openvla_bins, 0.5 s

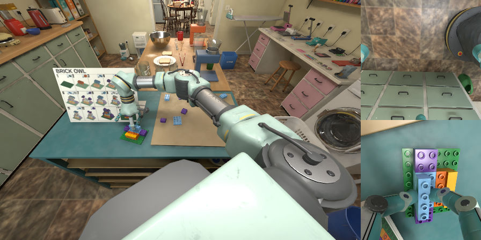R -249 29 655, -3 80 60, -71 41 -57, 77, tips 0 -12 146, 14 11 148, -95 55 130. L -539 230 244, 0 64 77, 85 -41 34, 142, tips 0 82 147, 71 -41 147, -71 -41 147. Base. Head -32 50. Camera 1432, 0 -64 -77

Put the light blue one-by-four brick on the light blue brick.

128 130 129 128 128 128 110 128 128 128 128 128 128 128 128 128 128 128 128 128 128 128 255 128 128 128 128 128 128 128 128 128 128 128 128 128 128
